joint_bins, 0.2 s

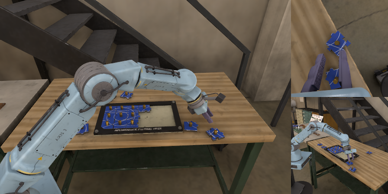R joints 11 45 1 69 -53 52 -123, 739 -211 94, 34 -51 -79, -85 -53 -3, 28. Torso joints 450. Base. Camera 178 -485 594, 54 63 -56, 75 -66 -3

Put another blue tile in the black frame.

125 135 125 116 130 145 129 111 128 128 128 128
